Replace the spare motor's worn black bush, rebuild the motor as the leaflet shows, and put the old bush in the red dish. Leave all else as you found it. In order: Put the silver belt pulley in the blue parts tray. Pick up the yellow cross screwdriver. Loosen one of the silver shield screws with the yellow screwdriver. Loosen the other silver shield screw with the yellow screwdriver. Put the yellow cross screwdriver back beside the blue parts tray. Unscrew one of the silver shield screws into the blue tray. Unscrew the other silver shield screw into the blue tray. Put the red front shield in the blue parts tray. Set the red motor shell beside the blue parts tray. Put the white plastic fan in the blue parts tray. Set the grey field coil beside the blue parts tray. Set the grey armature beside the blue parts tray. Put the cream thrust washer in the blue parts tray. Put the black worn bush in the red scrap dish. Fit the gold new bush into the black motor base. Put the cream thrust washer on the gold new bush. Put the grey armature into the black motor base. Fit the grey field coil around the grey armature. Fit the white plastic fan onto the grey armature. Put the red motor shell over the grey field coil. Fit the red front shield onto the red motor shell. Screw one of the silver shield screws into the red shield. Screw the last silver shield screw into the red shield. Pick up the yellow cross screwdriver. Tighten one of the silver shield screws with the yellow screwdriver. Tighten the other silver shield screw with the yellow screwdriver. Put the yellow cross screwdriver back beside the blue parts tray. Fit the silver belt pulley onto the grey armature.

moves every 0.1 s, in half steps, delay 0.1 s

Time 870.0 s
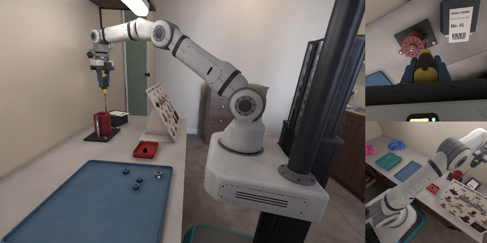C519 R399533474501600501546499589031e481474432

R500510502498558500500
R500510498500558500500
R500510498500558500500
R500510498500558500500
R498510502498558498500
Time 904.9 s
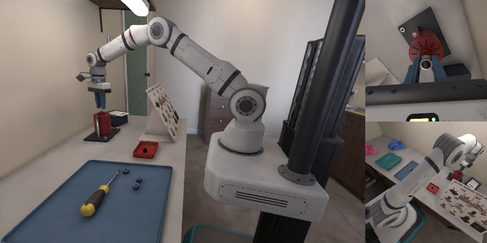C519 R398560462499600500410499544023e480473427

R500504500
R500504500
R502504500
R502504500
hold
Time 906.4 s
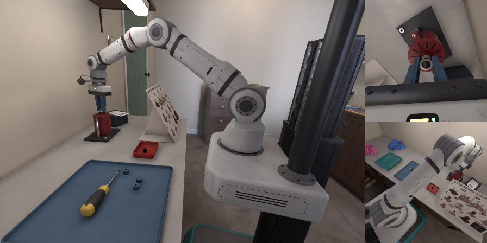C519 R398563462499600500410499544023e479474427

R500506502
R500508502
R500500500
hold
hold
hold
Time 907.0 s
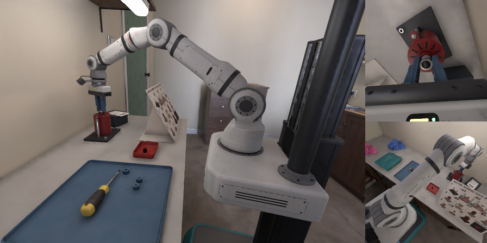C519 R398563462499600500410499544023e479474427

hold
hold
R502498502
hold
hold
hold
R502496500
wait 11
R500496502500500500540
R500498502500500500540
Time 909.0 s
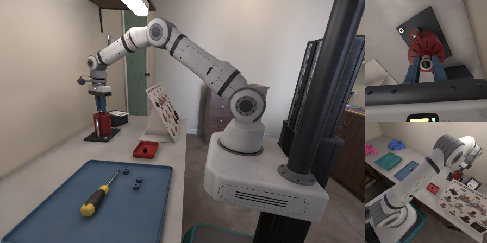C519 R398563462499600500410499544023e479474427

R502498502500500500540
R502500500500500500540
R500500498500500500540
R500500498500500500540
R500500500500500500540
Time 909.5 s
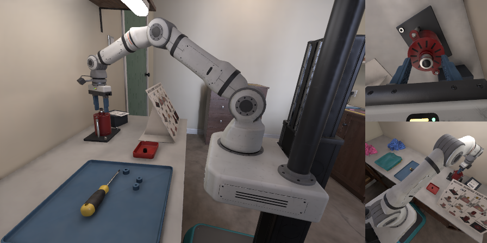C519 R398563462499600500410499544066e479473427

R500500500500500500540
R500498500500500500535
hold
hold
hold
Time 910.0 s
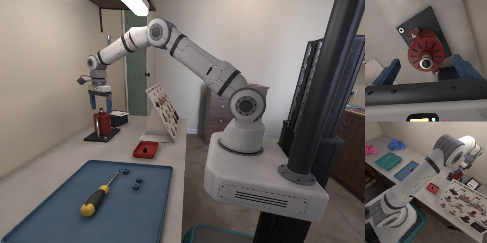C519 R398563462499600500410499544110e479474427

hold
R500490500
R500478500
R502464500
R502458502
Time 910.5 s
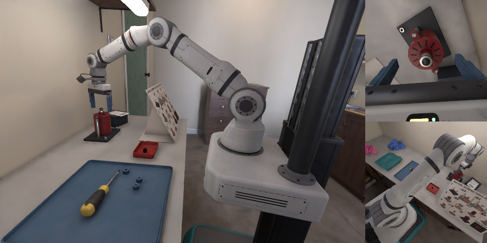C519 R398559462499600500410499544110e480472426

R500454502
R500452500
R504450489
R513454471
R528472449
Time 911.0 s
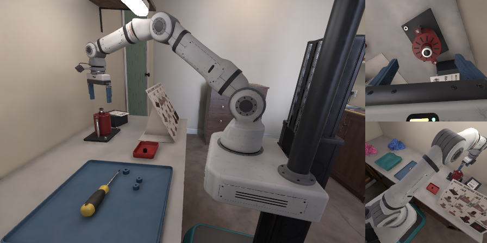C519 R399547460499600500410499544110e483467424

R538490428
R543498418
R542498416
R541498418
R541498418
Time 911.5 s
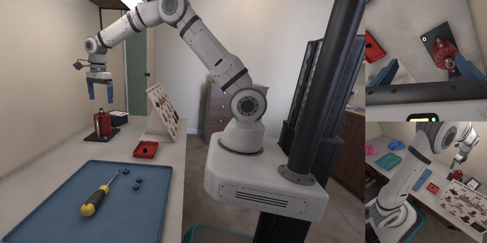C519 R409546441499600500410499544110e492453414

R541500418
R541502420
R538502424
R535500431
R530500438
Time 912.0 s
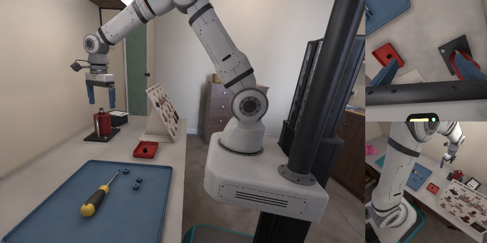C519 R419546421499600500410499544110e501445404

R528502449
R523500457
R519500466
R514498475
R509500482
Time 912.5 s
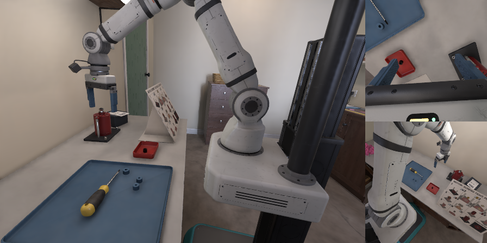C519 R425546411499600500410499544110e505442400

R507500491
hold
R500498500
hold
hold
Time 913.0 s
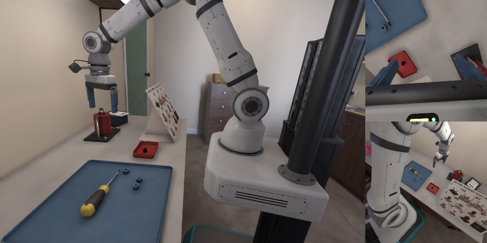C519 R425546409499600500410499544110e506441399

hold
hold
hold
hold
hold
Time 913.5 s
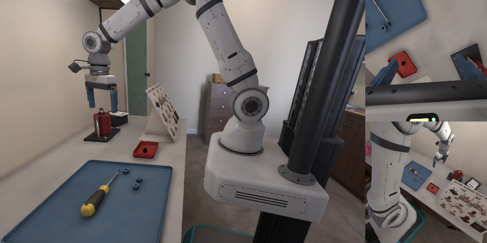C519 R425546409499600500410499544110e506441399

hold
hold
hold
hold
hold
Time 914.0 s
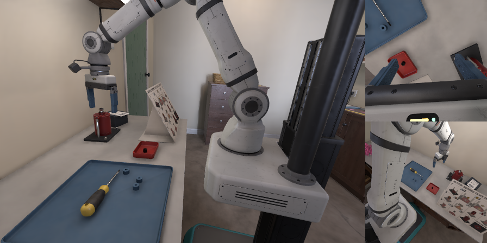C519 R425546409499600500410499544110e506441399

done
